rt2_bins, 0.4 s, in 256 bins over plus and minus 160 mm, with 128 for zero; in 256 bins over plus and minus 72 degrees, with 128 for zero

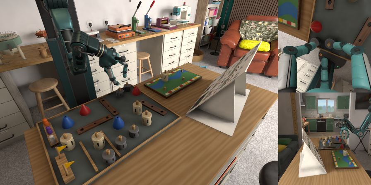R 418 187 113, 0 31 -95, 0 -95 -31, 50, tips 0 -33 152, 29 17 152, -28 16 152. Base. Camera 1065 2 470, -76 35 -56, 43 90 -2

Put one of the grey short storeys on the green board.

0 128 128 112 128 128 128 170 128 128 128 128 128 128 128 128 128 128 128 128
